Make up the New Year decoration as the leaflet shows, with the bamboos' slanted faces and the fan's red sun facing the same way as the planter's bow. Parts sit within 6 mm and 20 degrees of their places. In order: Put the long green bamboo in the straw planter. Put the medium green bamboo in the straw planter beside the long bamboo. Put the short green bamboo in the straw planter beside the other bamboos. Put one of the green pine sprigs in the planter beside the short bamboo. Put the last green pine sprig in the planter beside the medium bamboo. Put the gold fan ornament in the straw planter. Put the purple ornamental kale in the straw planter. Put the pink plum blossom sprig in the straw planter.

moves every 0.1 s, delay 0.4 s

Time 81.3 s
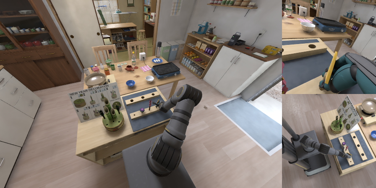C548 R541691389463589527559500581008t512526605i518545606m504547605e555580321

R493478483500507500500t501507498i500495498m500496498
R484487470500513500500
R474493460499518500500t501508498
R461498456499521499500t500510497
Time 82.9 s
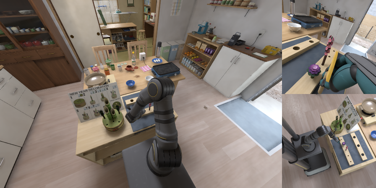C548 R496674357481589541590499543004t513529605i517545605m503546605e520565317

R436486482499499500500
R436490487
R437494491499498500500
R444500496499498500500
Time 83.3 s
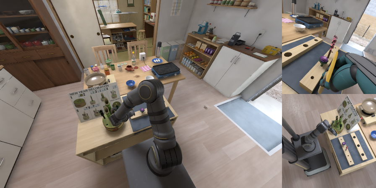C547 R473667351482589541591500541004t513529605i517545605m503546605e509566319

R453504499
R468508501500498500500
R481509502
R492507502
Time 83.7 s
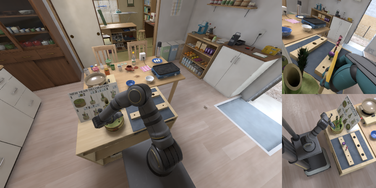C547 R451664346482590540591500542004t513529605i517545605m503546605e498572319

hold
hold
hold
hold
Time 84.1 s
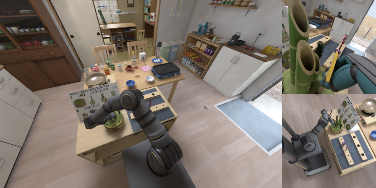C547 R440667346482590539590499544004t513529605i517545605m503546605e489579318

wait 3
R501499501
hold
hold
R501500501
R501502501
R501504501
R501505501
R500506500
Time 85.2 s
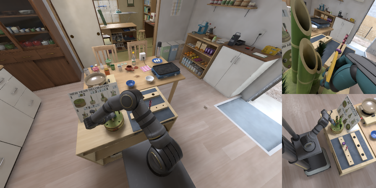C547 R440667346481590539590499544004t513529605i517545605m503546605e488580318

R500506500
R500506500
R501506500
R502507500500500501500
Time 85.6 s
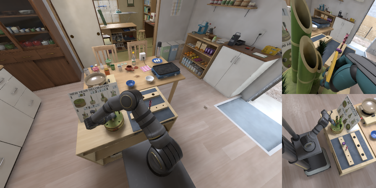C547 R440669346481590539590499544004t513529605i517545605m503546605e488580319

R502507500
R502507500500501502500
R502506500500501502500
R502506500501501502500
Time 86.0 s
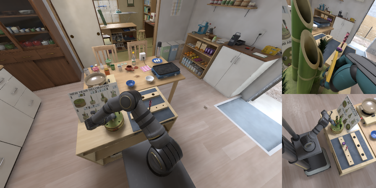C547 R439671346481590539590499544004t513529605i517545605m503546605e487582319

R502506501
R501507501t500510496m500495497
R501507501
R501507500
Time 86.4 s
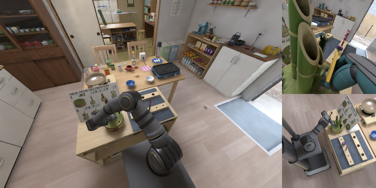C547 R440674346480590539590501543004t513529605i517545605m503546605e487583319

R501507500
R501506500e499507503
R501506500
R501506500
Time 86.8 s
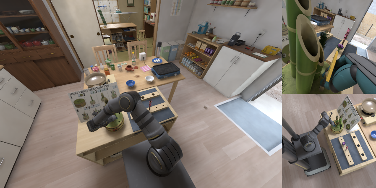C547 R440676346479589540590501543004t513528604i517545605m503546604e486584320

R501507500
R500507501
R500507501
R501507501
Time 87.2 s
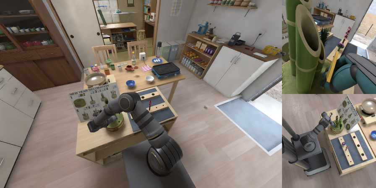C547 R440678346479589540590501543004t512528604i517545605m503546604e486586320

R501507500
R501506500
R501505500
hold
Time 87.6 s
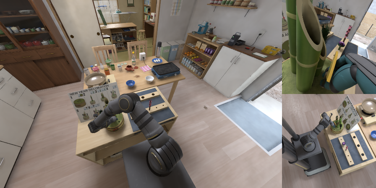C547 R440681346479589540590501543004t512528604i517545605m503546604e485588321

R501499500
hold
hold
hold
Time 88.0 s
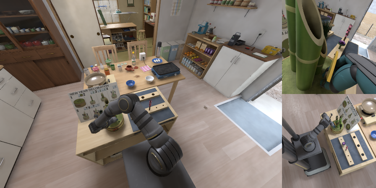C547 R440683346479589540590501543004t513528604i517544605m503546604e485589321

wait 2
Rt500505499i500497499m501498499
Rt501500500i500499500m500499500
Rt500499500i500501500m500501500
R500499501t500499500i500502500m500502500
Rt500498500i500503500m500503500
Rt500498500i500503500m500503500
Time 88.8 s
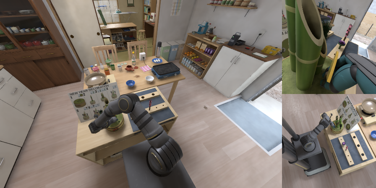C547 R440682346479589540590501543004t513528604i517544605m503546604e485589321

R501499500t500492500i500512500m500510501
Rt500494500
Rt500497500m500508501
hold
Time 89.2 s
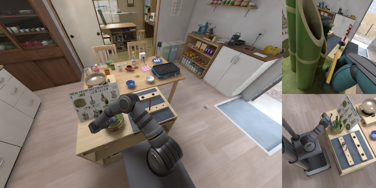C547 R440682346479589540590501543009t513526604i518547605m503548604e485589321

hold
hold
R502499498
R506498494
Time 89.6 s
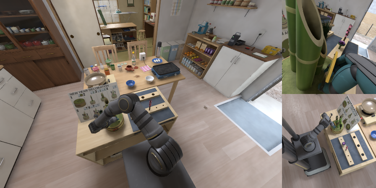C547 R440682346479589540590501543025t513520605i518558605m503557605e485589321

R515496491
R529494490
R542492495t500495500i500505500m501505500
R553492504499500499500t500489500i500510500m501510500
R559493513t500484500i500515500m500515500
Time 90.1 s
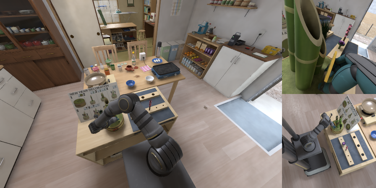C547 R440682345479589540590501543026t513520605i518559605m503559606e485588321

R562494519t500482500i500517500m500517500
R561495523500499499500i500513500
R560496525e537479502
R559497527e536482501
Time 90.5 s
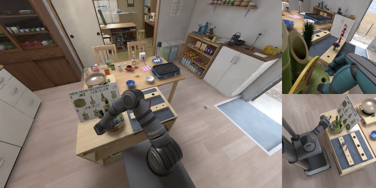C547 R452680344479589540590502543034t513516605i518563605m504563606e491581322

R559498528e535485500
R558499529
R556500530500500499500
R551501529
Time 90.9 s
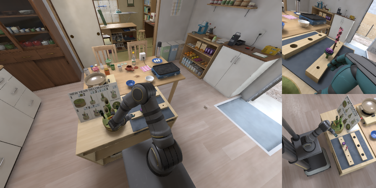C547 R473678351479589540590501544068t513499605i518580606m503579606e503572322

R544503527
R532505522
R519506517
R508506511
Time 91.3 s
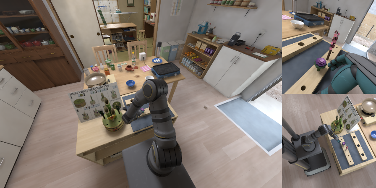C548 R494679358480590540590501544069t513498605i518581606m504580606e517568320

R503504506
hold
hold
hold
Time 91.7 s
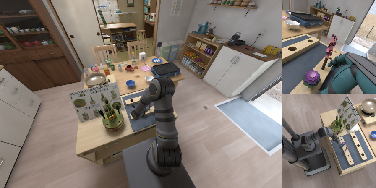C548 R506680366480590540590500544069t513498605i518581606m504580606e522568320

hold
hold
R499500500
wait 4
R499504503
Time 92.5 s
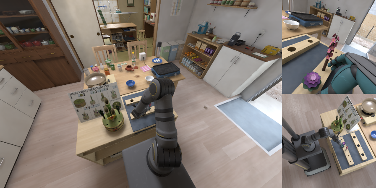C548 R507681368480590540590500544069t513498605i518581606m504580606e522569321

R497510507
R495517511
R493521514
R494519513
R495515511
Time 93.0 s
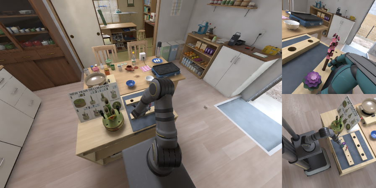C548 R507682368480590540590500544069t513498605i518581606m504580606e522569322

hold
hold
hold
Rt500502500i500498500m500498500
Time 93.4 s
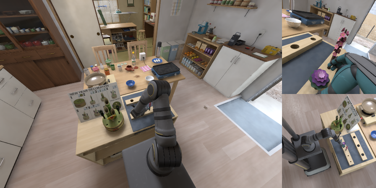C548 R505688372480590540590500544069t513498605i518581606m504580606e521576326

Rt500508500i500493500m500492500
Rt500512500i500489500m500489500
Rt500511500i500489500m500489500
Rt500511500i500490500m500488500
Rt500510500i500490500m500494500
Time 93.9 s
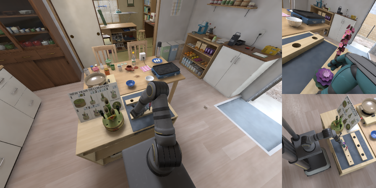C548 R504690373480590540590500544069t513499605i518580606m504580606e520578327

Rt500498500i500500499m500494500
Rt500502499i500498499m500499499
Rt501508499i500495499m500498499
Rt501514498i500493499
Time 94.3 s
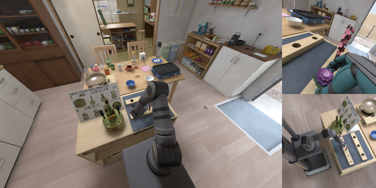C548 R504690373480590540590500544044t513511605i518568606m504567606e520578327

Rm500498499
R500494500t501513498i500491499m500495499
R500486500i500490499e505490494
R500476500t501508499i500492499m500496499
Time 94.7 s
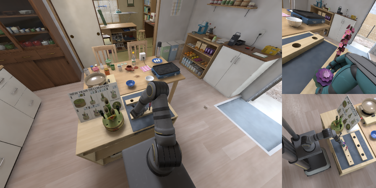C548 R504690373480590540590500544041t513511604i518566605m504563605e520578327

R499469499
R493468495
R483470488499500500500i499494500m500498500
R468475479
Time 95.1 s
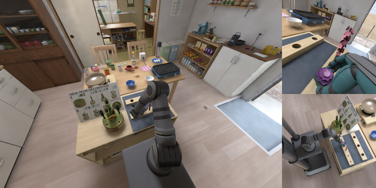C548 R504688373480590540590500544039t513513604i518566605m503563605e520577326

R456478472
R448481466499500499500t500511499i500492499m500497499
R446483464t500512499m500496499
R444484463t501513498i500491498e477501494
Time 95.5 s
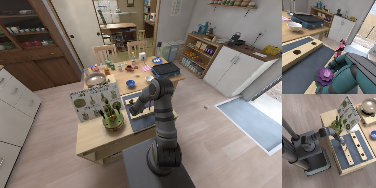C548 R502678372480590540590500544039t513512604i518566605m503562605e521569321

R444486463499500500500e477505497
R444487464i499491499
R445489466498500500500
R451492471t500509499i500494500m500498500
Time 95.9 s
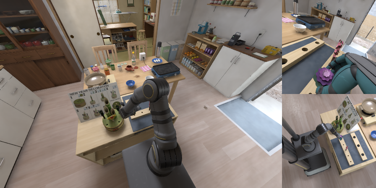C548 R486671361481590539590500544039t513513604i518566605m503562605e514565316

R458496478i500493499
R471501486t500508499
R483506492
R493506497
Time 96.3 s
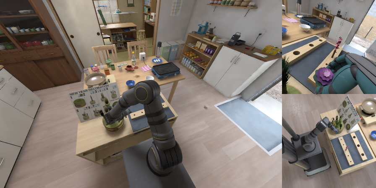C548 R467666349481590538590500544038t513513604i517566605m503562605e506567315

hold
hold
hold
hold
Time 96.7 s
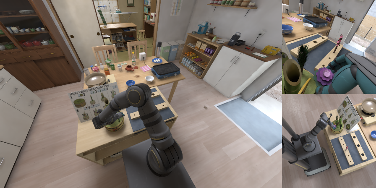C547 R453665344481591537590500544039t512513604i518566605m503562605e497571317

hold
hold
R501499501
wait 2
R501500500
R502502499
R502504499
R502506500
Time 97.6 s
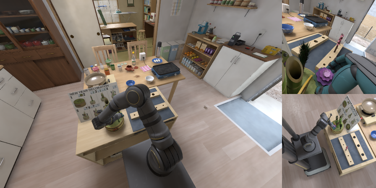C547 R452666344481591537590501544039t512512604i518566605m503562605e496571317

R501507500
R501507500
R500507500
R500506501
R500507501
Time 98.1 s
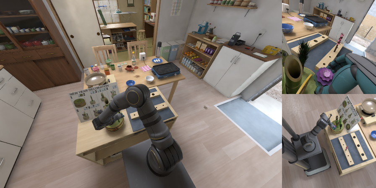C547 R453667344481591537590501544039t512512604i518566605m503562605e496572318

R500507501499500500500
R500507501499500499500
R500506501498500498500
R500506501
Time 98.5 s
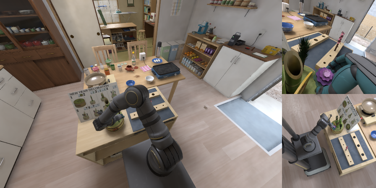C547 R453670344481591537590501544039t512512604i518566605m503562605e495573318

R500506501
R500506501
R501507501
R501507500
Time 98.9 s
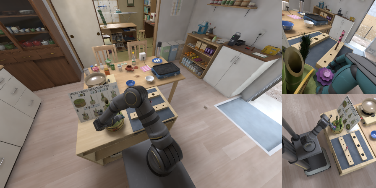C547 R452672344482591536590500544039t512512604i518566605m503562605e493575319

R501507500
R501507500
R501507500
R501507500
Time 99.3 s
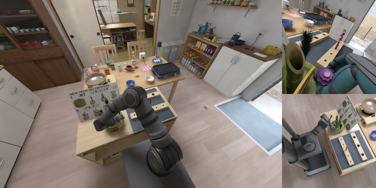C547 R452675344483592535590500544039t512512604i518566605m503562605e492577320

R500506500
R500506501
R500506501
R501507501
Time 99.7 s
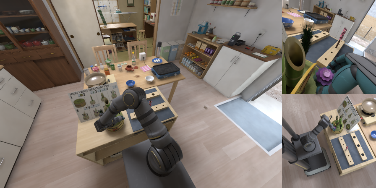C547 R452677344483592535590500544039t512512604i518566605m503562605e492579320

R501507500
R501506500t502509499i499494499m501497499
R501503500
hold
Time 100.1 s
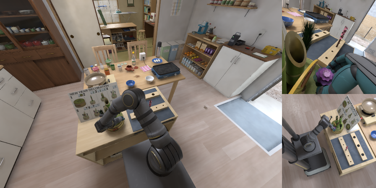C547 R452680344483592535590500544039t512512604i518566605m503562605e491580321

Rt500511499i499493500
Rt500512498i500492499
Rt500513498i500491499
Rt500510499i500493499
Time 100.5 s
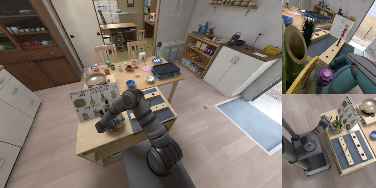C547 R452682344483592536590500544039t513512604i517565605m504562605e490582321

Rt500503500i500498500m500499500
Rt500499500i500501500m500501500
Rt500499500i500502500m500502500
Rt500498500i499502500m500502500
Rt500498500i499503500m500503500
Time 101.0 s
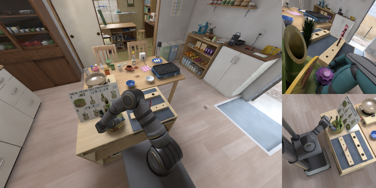C547 R452682344483592536590500544038t514513604i517565605m504562605e490582321

Rt500495500i500505500m500507500
Rt499492500i501508500m500511500
Rt499494500i501506500
hold
hold
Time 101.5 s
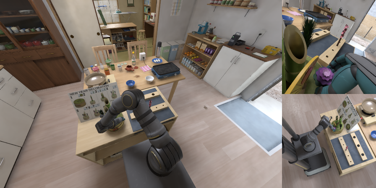C547 R452682344483592535590500544044t514510604i517569605m504565605e490582321

hold
R501499500
R502494499
R505487498
